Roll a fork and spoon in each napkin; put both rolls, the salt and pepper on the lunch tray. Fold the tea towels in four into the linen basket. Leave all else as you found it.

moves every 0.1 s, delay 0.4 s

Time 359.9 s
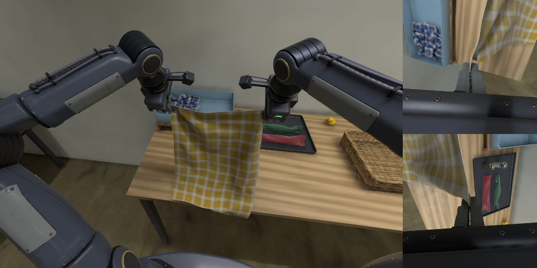C545 R550590359507591542512458590002e574536262 L474591369507591542487542410002e410555298 E508545

R504516516 L503516516
R504516516 L504516517
R503516517 L504516516
R503516517 L503515516
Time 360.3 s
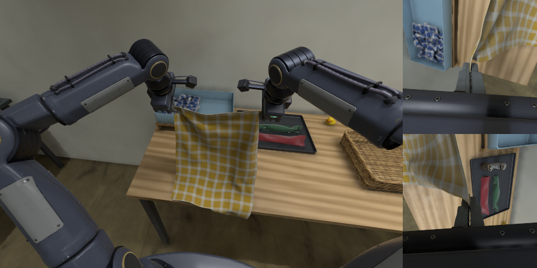C545 R551596366507591542512458590002e573537267 L475596375507591542487542410002e411558303 E508545

R503516515 L503515516
R503516515 L503515516
R503516516 L503516516e505514516
R503516517 L503516517
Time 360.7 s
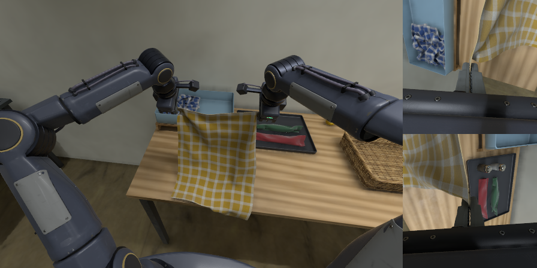C545 R552604374507591542512458590002e571540276 L476605384507591542487542410002e413563310 E508545

R503516517 L503517517
R503516517 L503516516
R503515516 L503515515
R503516516 L503515515
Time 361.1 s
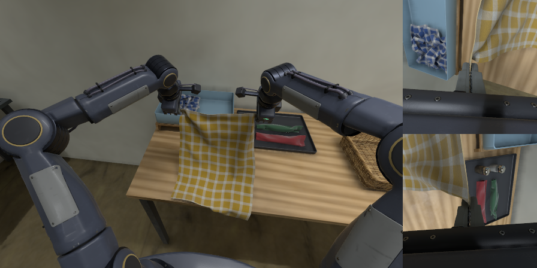C545 R553611382507591542512458590002e570543284 L478612391507591542487542410002e415568316 E508545

R504516516 L503516516
R504516516 L503515516
R503516517 L504516516
R503516517 L503516517e510517514
